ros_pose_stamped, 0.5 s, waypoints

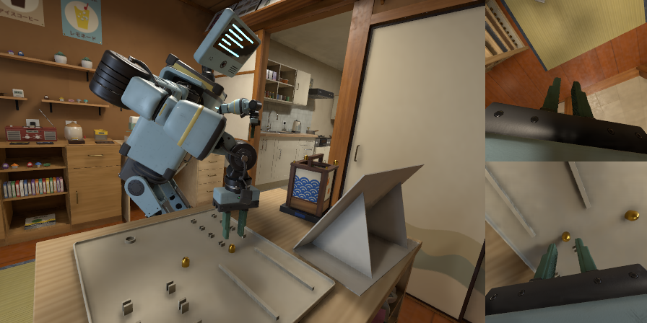R 280 -556 61, 0 1 -100, -90 -43 0, 32. L 380 434 239, 0 0 -100, -1 100 0, 20. Base. Camera 265 -1092 360, 4 98 -19, 100 -2 9
right_pose: {position: {x: 0.2802, y: -0.5558, z: 0.0613}, orientation: {x: -0.846, y: 0.533, z: 0.003, w: 0.003}}
right_gripper: {position: 0.0319}
left_pose: {position: {x: 0.3798, y: 0.4335, z: 0.2393}, orientation: {x: 0.004, y: -1.000, z: -0.001, w: 0.000}}
left_gripper: {position: 0.0199}
base: {forward: 0.0000, left: 0.0000, turn_left: 0.000}

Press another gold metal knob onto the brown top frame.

right_pose: {position: {x: 0.2799, y: -0.5561, z: 0.0426}, orientation: {x: -0.846, y: 0.533, z: 0.003, w: 0.003}}
left_pose: {position: {x: 0.3799, y: 0.4336, z: 0.2393}, orientation: {x: 0.004, y: -1.000, z: -0.001, w: 0.000}}
base: {forward: -0.0001, left: 0.0000, turn_left: 0.000}
